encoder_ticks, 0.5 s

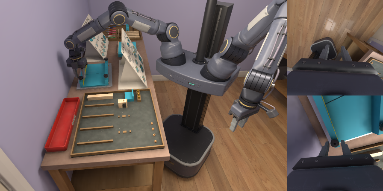R joints 16 58 -46 59 26 61 96, 513 -545 84, 0 0 -100, -55 83 0, 39. L joints 26 21 2 113 -29 42 -118, 378 370 141, 0 0 -100, 91 -42 0, 39. Torso joints 587. Base. Camera 1025 400 713, -61 -50 -62, -64 77 0
2227,2706,1525,2715,2342,2742,3142,39,2349,2282,2076,3332,1714,2522,711,39,587,0,0,2048

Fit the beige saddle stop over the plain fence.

2063,2617,1496,2891,2297,2698,3177,64,2349,2282,2076,3332,1713,2522,711,39,587,0,0,2048
